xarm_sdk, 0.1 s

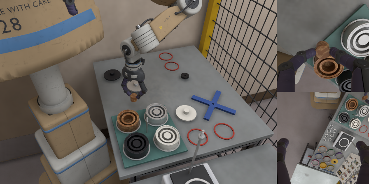R 282 -35 586, 0 0 -100, 0 100 0, 126, tips 0 -74 146, 0 74 147. L 141 278 109, 0 -1 -100, 90 43 0, 24, tips 0 20 146, 0 -20 146. Base. Camera 660 -111 740, -57 45 -69, 63 78 -1
right.set_servo_cartesian([282.1, -35.3, 585.8, -179.8, -0.1, 180.0])
right.set_gripper_position(850)
right.move_thumb(0.0, -74.4, 146.1)
right.move_index(0.0, 73.6, 146.7)
left.set_servo_cartesian([140.8, 278.4, 108.6, -180.0, 0.4, 115.6])
left.set_gripper_position(160)
left.move_thumb(0.0, 20.1, 145.8)
left.move_index(0.0, -20.2, 146.1)
base.move(0.0, 0.0, 0.0)

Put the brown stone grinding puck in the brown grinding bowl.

right.set_servo_cartesian([282.0, -35.1, 585.7, -179.9, -0.1, 180.0])
left.set_servo_cartesian([160.6, 253.3, 108.9, -179.7, 0.0, 118.5])
left.set_gripper_position(61)
left.move_thumb(0.0, 9.0, 142.0)
left.move_index(0.0, -5.5, 141.0)
